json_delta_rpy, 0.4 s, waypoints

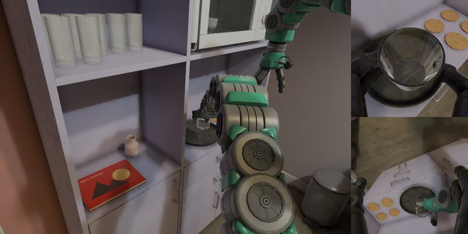R 559 -214 411, 0 0 -100, 0 100 0, 126, tips 0 -75 146, 12 74 147, -12 74 147. L 878 -150 163, 75 -32 -58, -40 -92 0, 69, tips 0 45 146, 12 -41 147, -12 -40 147. Camera -33 407 695, 82 -35 -46, -38 -92 3

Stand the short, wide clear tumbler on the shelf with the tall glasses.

{"right": {"position": {"x": 0.0, "y": -0.1, "z": -0.1}, "rotation": {"roll": -0.1, "pitch": -0.1, "yaw": 0.0}}, "left": {"position": {"x": -113.0, "y": 37.3, "z": 86.1}, "rotation": {"roll": 0.0, "pitch": 0.4, "yaw": -1.2}, "grip": 0.43, "thumb": {"thumb_x": 0.0, "thumb_y": -21.7, "thumb_z": -2.8}, "index": {"index_x": 0.0, "index_y": 17.7, "index_z": -2.1}, "middle": {"middle_x": 0.0, "middle_y": 17.6, "middle_z": -2.3}}}
